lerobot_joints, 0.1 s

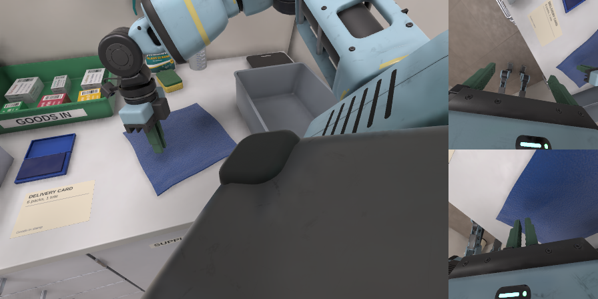R joints -28 132 47 102 117 -72 16, 489 -292 66, -18 10 -98, 37 -92 -16, 9. L joints 149 10 -92 80 115 -97 72, 499 -3 272, 0 0 -100, 0 -100 0, 110. Torso joints 311. Camera 183 -68 449, 33 -57 -75, -86 -50 0
{"right_j1.pos": -27.9, "right_j2.pos": 131.7, "right_j3.pos": 47.3, "right_j4.pos": 101.7, "right_j5.pos": 117.4, "right_j6.pos": -71.6, "right_j7.pos": 16.4, "right_grip.pos": 8, "left_j1.pos": 149.5, "left_j2.pos": 9.5, "left_j3.pos": -91.6, "left_j4.pos": 80.4, "left_j5.pos": 115.1, "left_j6.pos": -96.9, "left_j7.pos": 72.1, "left_grip.pos": 100, "t1.pos": 311.2}

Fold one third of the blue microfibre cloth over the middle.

{"right_j1.pos": -26.0, "right_j2.pos": 132.4, "right_j3.pos": 45.9, "right_j4.pos": 108.7, "right_j5.pos": 112.4, "right_j6.pos": -66.6, "right_j7.pos": 25.1, "right_grip.pos": 22, "left_j1.pos": 149.5, "left_j2.pos": 9.6, "left_j3.pos": -91.6, "left_j4.pos": 80.4, "left_j5.pos": 115.1, "left_j6.pos": -96.9, "left_j7.pos": 72.1, "left_grip.pos": 100, "t1.pos": 311.2}
